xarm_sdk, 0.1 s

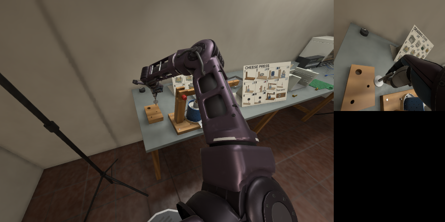R 609 -351 166, 0 0 -100, 60 -80 0, 0, tips 13 33 105, 13 48 105, 6 38 53, -9 35 47, -18 35 43. Base. Head -38 42. Camera 117 -54 557, 58 -46 -67, -62 -79 0
arm.set_servo_cartesian([608.9, -350.6, 166.1, 179.9, -0.1, 36.8])
arm.set_gripper_position(0)
arm.move_thumb(12.7, 32.8, 104.5)
arm.move_index(13.4, 48.1, 105.0)
arm.move_middle(5.5, 37.8, 53.0)
arm.move_ring(-8.7, 35.3, 47.4)
arm.move_little(-18.2, 35.3, 42.9)
base.move(0.0, 0.0, 0.0)
head.move(-38.1, 42.0)

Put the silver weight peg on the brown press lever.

arm.set_servo_cartesian([609.2, -351.1, 187.1, 179.9, -0.1, 36.8])
arm.set_gripper_position(1)
arm.move_thumb(13.9, 43.4, 100.9)
arm.move_index(15.1, 38.1, 101.3)
arm.move_middle(5.5, 37.8, 52.9)
arm.move_ring(-8.8, 35.5, 47.3)
arm.move_little(-17.7, 34.5, 43.3)
base.move(-0.1, 0.0, 0.0)
head.move(-38.0, 42.0)
